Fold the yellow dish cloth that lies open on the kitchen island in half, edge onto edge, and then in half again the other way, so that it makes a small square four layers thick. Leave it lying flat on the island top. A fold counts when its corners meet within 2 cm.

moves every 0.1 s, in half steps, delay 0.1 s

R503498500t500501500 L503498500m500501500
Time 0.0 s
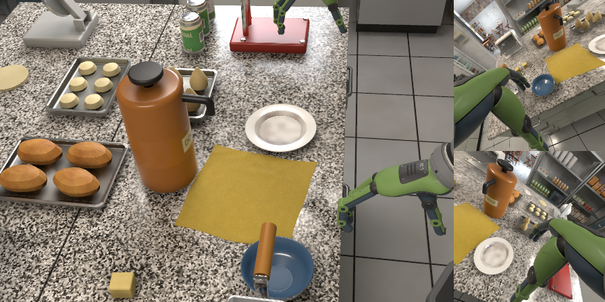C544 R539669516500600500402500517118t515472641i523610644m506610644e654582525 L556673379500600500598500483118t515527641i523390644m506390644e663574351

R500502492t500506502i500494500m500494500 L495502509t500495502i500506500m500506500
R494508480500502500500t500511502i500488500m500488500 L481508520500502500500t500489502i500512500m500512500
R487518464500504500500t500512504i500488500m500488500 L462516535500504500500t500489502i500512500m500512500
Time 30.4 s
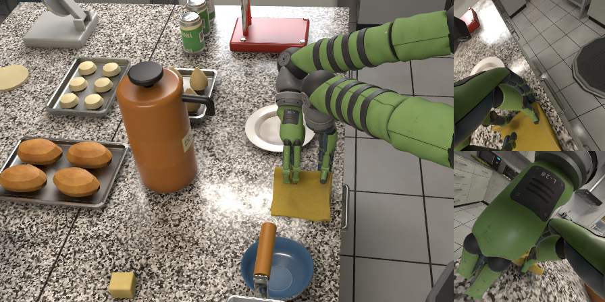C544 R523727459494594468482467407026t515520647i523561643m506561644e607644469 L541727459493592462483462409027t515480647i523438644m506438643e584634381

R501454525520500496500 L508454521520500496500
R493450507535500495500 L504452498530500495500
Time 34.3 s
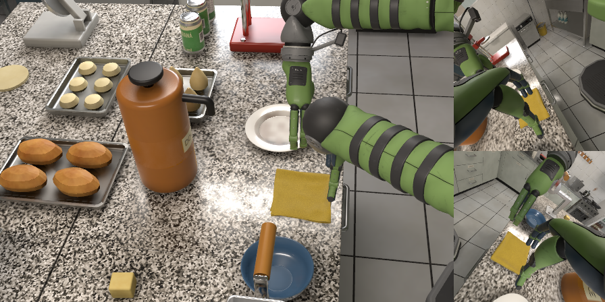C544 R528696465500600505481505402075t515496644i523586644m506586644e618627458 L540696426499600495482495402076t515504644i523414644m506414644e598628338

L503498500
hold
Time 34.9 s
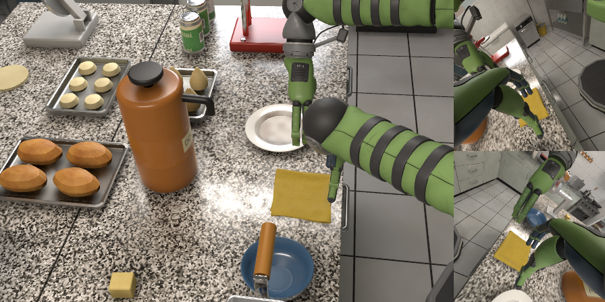C544 R529696466501600505481505402075t515496644i523586644m506586644e618626458 L539696426499600495481495402076t515504644i523414644m506414644e599628338

hold
hold
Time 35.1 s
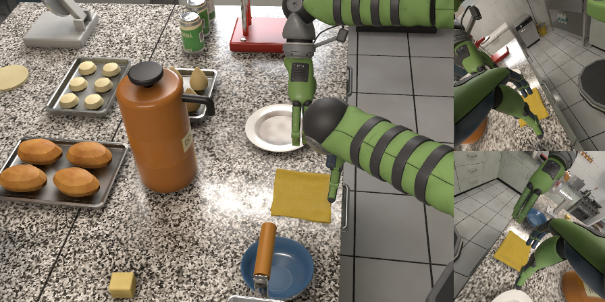C544 R529696466501600505481505402075t515496644i523586644m506586644e618626458 L539696426499600495481495402076t515504644i523414644m506414644e599628338

hold
hold
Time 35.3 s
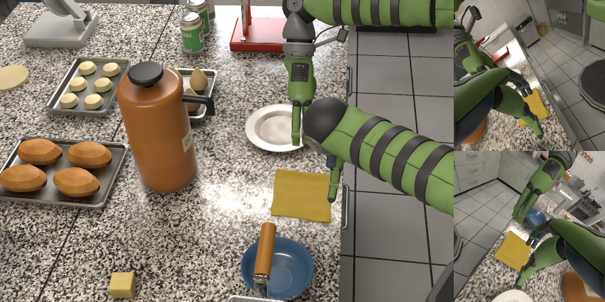C544 R529696466501600505481505402075t515496644i523586644m506586644e618627458 L539696426499600495481495402076t515504644i523414644m506414644e599628338

done
